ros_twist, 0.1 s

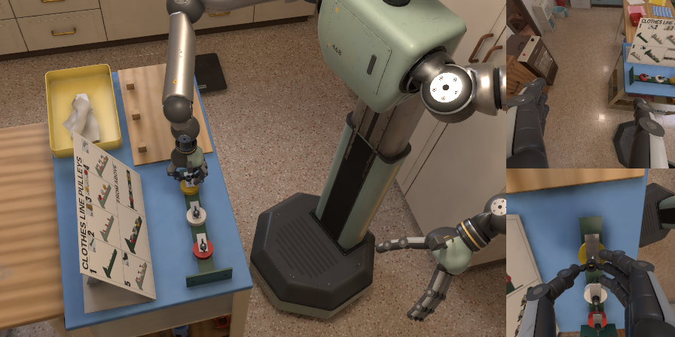R 511 -172 92, 0 0 -100, -94 35 0, 34, tips 0 -25 145, 23 21 146, 0 26 147, -23 19 146. L 393 475 467, 72 -15 -68, -27 -96 -7, 126, tips 0 76 145, 23 -74 147, 0 -74 147, -23 -74 147. Base. Camera 912 602 1431, -36 -43 -83, -82 56 7

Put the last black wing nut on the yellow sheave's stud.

right_twist: {linear: {x: 0.003, y: 0.000, z: -0.037}, angular: {x: 0.00, y: 0.00, z: 0.00}}
right_gripper: {position: 0.018}
right_thumb: {thumb_x: 0.000, thumb_y: 0.000, thumb_z: 0.000}
right_index: {index_x: 0.000, index_y: 0.000, index_z: 0.000}
right_middle: {middle_x: 0.000, middle_y: 0.000, middle_z: 0.000}
right_ring: {ring_x: 0.000, ring_y: 0.000, ring_z: 0.000}
left_twist: {linear: {x: 0.000, y: 0.000, z: 0.000}, angular: {x: 0.00, y: 0.00, z: 0.00}}
left_gripper: {position: 0.126}
left_thumb: {thumb_x: 0.000, thumb_y: 0.000, thumb_z: 0.000}
left_index: {index_x: 0.000, index_y: 0.000, index_z: 0.000}
left_middle: {middle_x: 0.000, middle_y: 0.000, middle_z: 0.000}
left_ring: {ring_x: 0.000, ring_y: 0.000, ring_z: 0.000}
cmd_vel: {linear: {x: 0.000, y: 0.000}, angular: {z: 0.00}}
